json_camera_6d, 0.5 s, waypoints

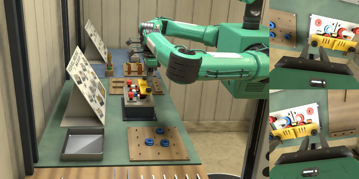R 58 -94 1544, -2 93 36, -7 -36 93, 38. L 67 -32 1387, -3 93 36, -7 -36 93, 38. Base. Camera 633, 3 -93 -36
{"right": {"position": [0.058, -0.094, 1.544], "rotation": [-0.997, 0.002, -0.073, -0.069, -0.358, 0.931], "gripper": 0.038}, "left": {"position": [0.067, -0.032, 1.387], "rotation": [-0.997, -0.004, -0.075, -0.068, -0.359, 0.931], "gripper": 0.038}, "base": [0.000, 0.000, 0.000]}

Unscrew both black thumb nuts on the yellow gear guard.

{"right": {"position": [0.053, -0.079, 1.550], "rotation": [-0.915, -0.161, 0.369, 0.402, -0.324, 0.856], "gripper": 0.038}, "left": {"position": [0.066, -0.018, 1.394], "rotation": [-0.867, -0.203, 0.455, 0.497, -0.299, 0.815], "gripper": 0.038}, "base": [0.000, 0.000, 0.000]}
